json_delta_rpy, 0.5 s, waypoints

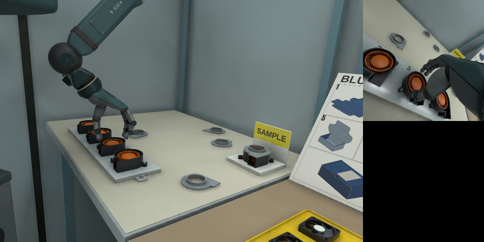R 249 -155 58, 0 0 -100, 73 -68 0, 57, tips 15 10 124, 24 82 125, 6 83 125. Base. Camera -354 -562 286, 92 31 -24, 33 -94 5

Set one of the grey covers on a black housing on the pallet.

{"arm": {"position": {"x": 0.3, "y": -0.2, "z": 8.6}, "thumb": {"thumb_x": -0.2, "thumb_y": 0.2, "thumb_z": 0.0}, "index": {"index_x": -0.5, "index_y": 1.1, "index_z": 0.0}, "middle": {"middle_x": -0.1, "middle_y": -0.6, "middle_z": 0.1}}}
